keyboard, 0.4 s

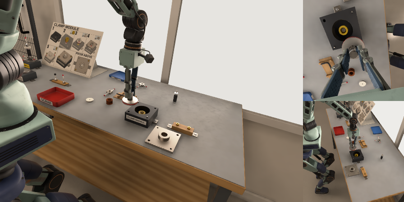R -52 343 663, -1 100 -1, -40 -1 -91, 23. Base. Camera 468, 5 49 87, 99 -11 0

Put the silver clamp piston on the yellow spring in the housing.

> d46 f16 x22
